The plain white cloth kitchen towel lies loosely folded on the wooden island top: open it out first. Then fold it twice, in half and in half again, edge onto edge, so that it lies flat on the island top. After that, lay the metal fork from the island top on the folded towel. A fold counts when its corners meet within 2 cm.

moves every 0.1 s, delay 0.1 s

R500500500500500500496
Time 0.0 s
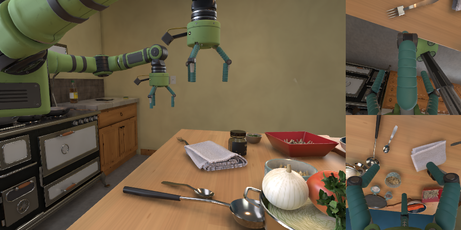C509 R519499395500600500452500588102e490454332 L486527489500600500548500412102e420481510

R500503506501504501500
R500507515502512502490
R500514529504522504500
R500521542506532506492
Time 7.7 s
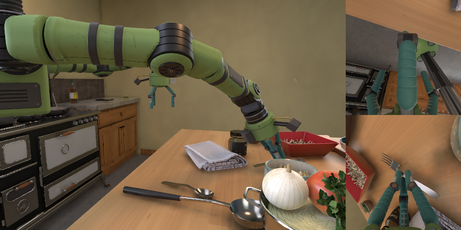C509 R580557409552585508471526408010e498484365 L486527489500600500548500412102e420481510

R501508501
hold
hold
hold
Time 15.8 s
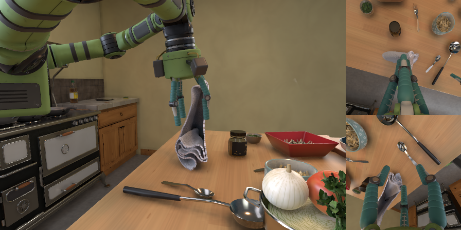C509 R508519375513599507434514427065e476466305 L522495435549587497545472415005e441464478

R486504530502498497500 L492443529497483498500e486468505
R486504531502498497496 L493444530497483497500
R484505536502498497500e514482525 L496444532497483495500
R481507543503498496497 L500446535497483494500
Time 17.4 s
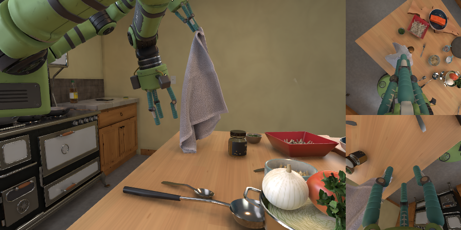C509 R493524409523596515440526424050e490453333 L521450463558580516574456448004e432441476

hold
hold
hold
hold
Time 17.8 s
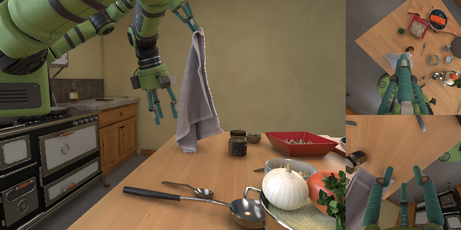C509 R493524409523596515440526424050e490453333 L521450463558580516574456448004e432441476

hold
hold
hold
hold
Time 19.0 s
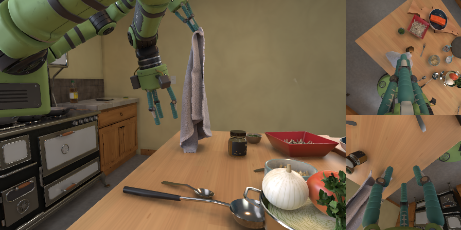C509 R493524409523596515440526424050e490453333 L521450463558580516574456448004e432441476

hold
hold
hold
hold
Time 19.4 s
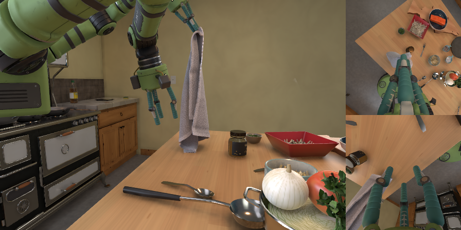C509 R493524409523596515440526424050e490453333 L521450463558580516574456448004e432441476

hold
hold
hold
hold
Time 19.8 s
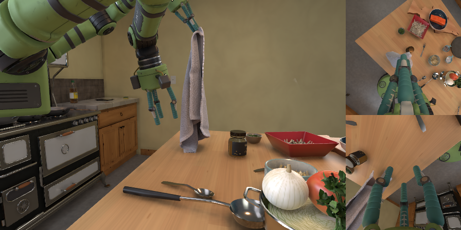C509 R493524409523596515440526424050e490453333 L521450463558580516574456448004e432441476

hold
hold
hold
hold
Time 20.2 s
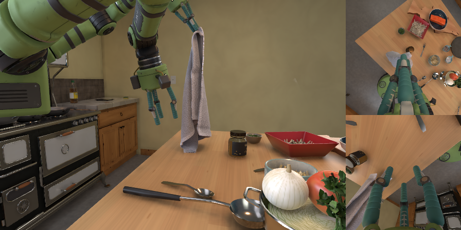C509 R493524409523596515440526424050e490453333 L521450463558580516574456448004e432441476

hold
hold
hold
hold
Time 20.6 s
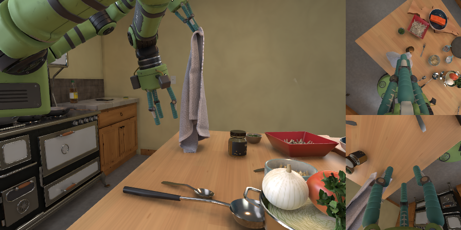C509 R493524409523596515440526424050e490453333 L521450463558580516574456448004e432441476

R506503506502497496500e501499503
R513506514504493492503e503502505
R522510524507487487500e505506508
R529513532509484483504e508513509
R533515537511481481500e508515510
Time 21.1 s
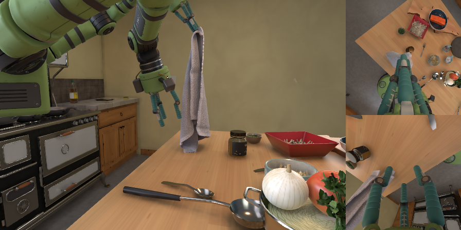C509 R497526413530593520448534421053e491454334 L521450463558580516574456448004e432441476

R534515538512480480500e509524509
R534515538512480479500e510530505
R532514537511481480500e510535504
R528513532509486485500e508529508
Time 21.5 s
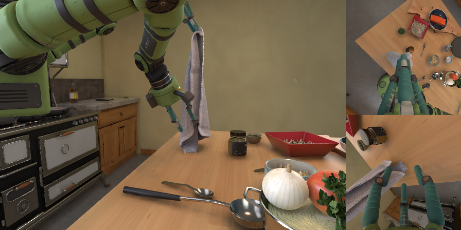C509 R509531426543581540477553418055e494461338 L521450463558580516574456448004e432441476

R523512527505492491500e506518514
R520511523
R518511522501499498497
R518511520
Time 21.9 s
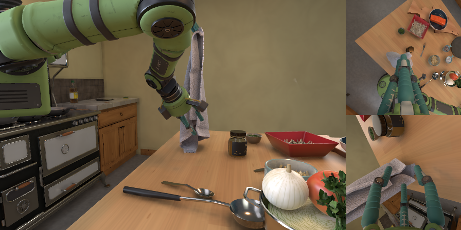C509 R518536436547571552495561421055e496469342 L521450463558580516574457448004e432441476

R518511519501500500495
R517510518e503504520
R515509516500500500481e502502519
R510506511e502502514 Le499497501
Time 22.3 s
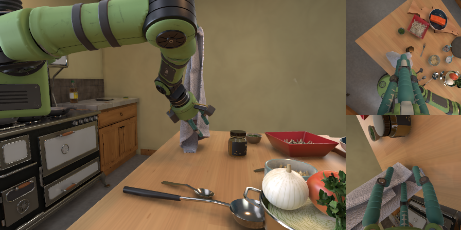C509 R524540443548571552496561421048e498471349 L521450463558580516574456448004e432441476

R505503506500500500472
R502500503
R501500501500500500491
R501500500500500500495
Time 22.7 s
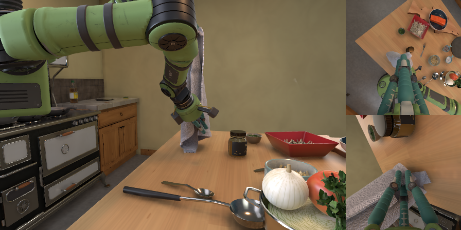C509 R527542446547571552496561421009e498472353 L521450463558580516574456448004e432440476

R501500500
hold
hold
hold
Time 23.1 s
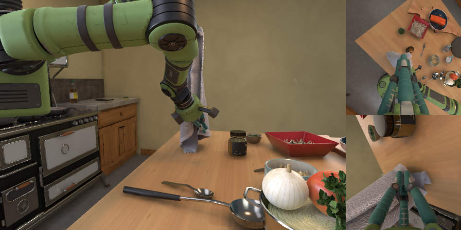C509 R527542446547571552496561421005e498472353 L521450463558580516574456448004e432440476

hold
hold
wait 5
R498497494498500499500 L501500501503505501500
R496493487496500499500 L503501502508510501500
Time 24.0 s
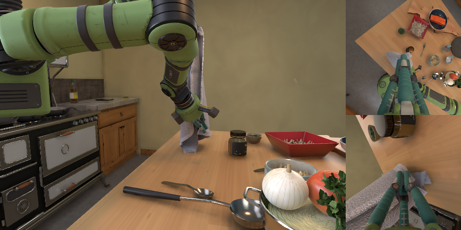C509 R527541446547571552496561421005e498472353 L521450463558580516574456448004e432440476

R492488477492499498500 L504501503513518502500
R489485470490499498500 L505502504517524503500
R488483466488499498500e494476483 L506502505520528504500
R488483465487499498500e492473483 L506502506521530504500
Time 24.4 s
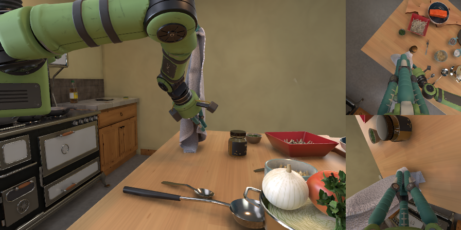C509 R525538440549574547498555417005e497468349 L522450464559579515563466430004e432441476

R488482465487499497500 L506503507521530504500
R488482465487499497500e492483480 L506503507521530505500
R489479466487499497500e493491479 L506503506521530505500
R491478468487498498500e492489480 L507503505521530504500
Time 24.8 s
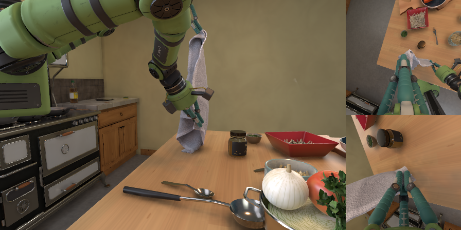C509 R521532427551578537500542409005e495460342 L524451467560579514534490407004e432442477

R493475469489498499500 L508505507522529503500
R494473471490498500500 L510506509523529502500
R495471474491497500500 L510508512523528502500
R496469476491497500500 L511508512523528502500
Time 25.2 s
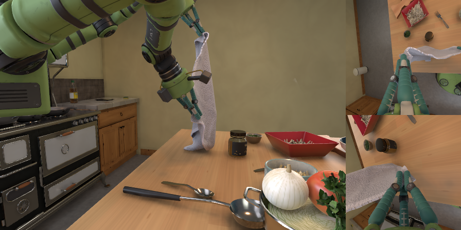C509 R518523416551581527503530405005e491456334 L527453469562578513499517401004e433443477

R497468476491497500500 L511509512523528502500
R498467476491497501500e486485485 L511508511524529502500
R498466478491497501500 L510509511524529502500
R498466479491497501500 L510509511524528502500
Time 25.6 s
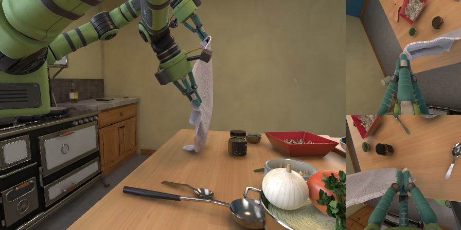C509 R517512408550584520507520402005e487451327 L531456473564576513466542416004e434446478

R499465483491497500500 L510510511524528502500
R500465486492497500500 L511510511524528502500
R502466489493497500500 L511511511524528502500
R503466492494497499500 L511511511525527501500
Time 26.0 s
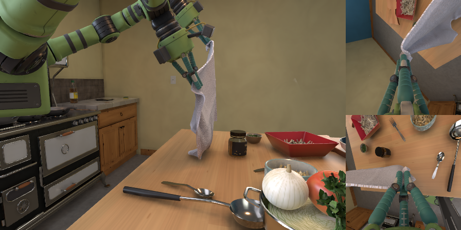C509 R516500401549586513511509401005e483447324 L534460477566574512441561447004e435449480

R503467495494497499500e493484504 L511512511526526501500e500506506
R503466498494497499500 L511513511526526500500e501506507
R504465500494497499500 L511512511526526500500e502507506
R504465501494496499500 L511512511525527500500e502509506
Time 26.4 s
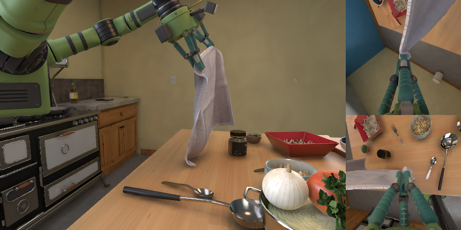C509 R517488399549587509514502401005e480442324 L539464480569571513430570489004e435451481

R505465501494496499500 L511512511526526501500
R505466501495496499500 L511513511525525501500
R504471500496497499500 L509511509522522501500
R503478500497498499500 L507508507517517500500
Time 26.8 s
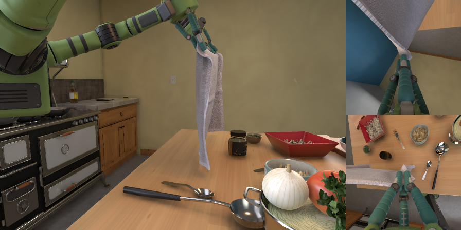C509 R519475399549587505519495402005e478437328 L543468484572568512433566533004e436454483

R501487500498499499500 L504504504510510500500
hold
hold
hold
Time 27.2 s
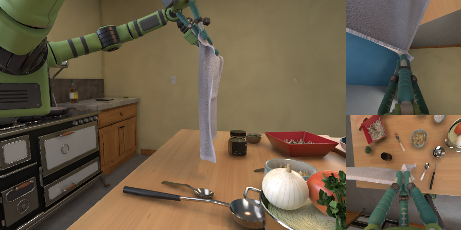C509 R520470399550586504521492402005e478435330 L544470486574567510439560552004e436456483

hold
hold
hold
hold
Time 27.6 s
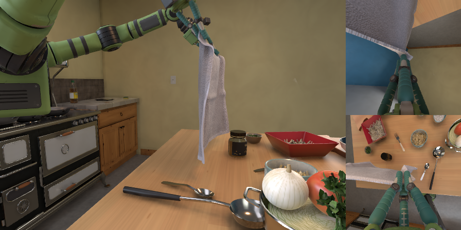C509 R520470399550586504521492402005e478435330 L544470486574567510439560552004e436456483

hold
hold
hold
hold
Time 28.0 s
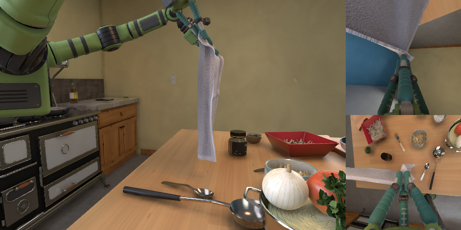C509 R520470399550586504520492402005e478435330 L544470486574567510439560552004e436456483

hold
hold
hold
hold
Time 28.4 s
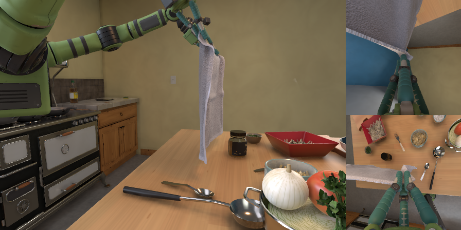C509 R520470399550586504520492402005e478435330 L544470486574567510439560552004e436456483

hold
hold
hold
hold
